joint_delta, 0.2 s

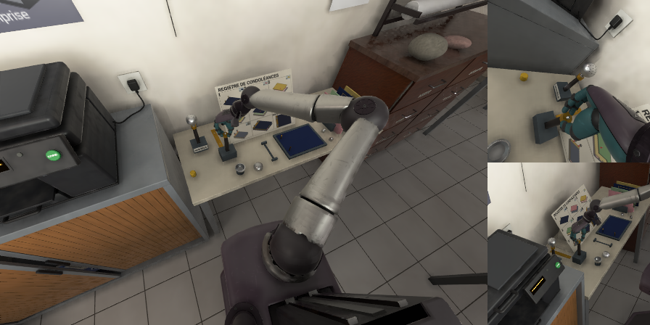R joints 47 64 74 92 -45 40 -30, 590 77 167, 0 0 -100, 54 84 0, 16, tips 15 31 124, 24 59 125, 5 63 125, -11 43 56, -22 42 51. Torso joints 622. Camera 12 135 776, 55 -14 -82, -24 -97 0

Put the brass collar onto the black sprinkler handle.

R500500500500500500500506t500496500i500504500m500504500r500500500l500500500
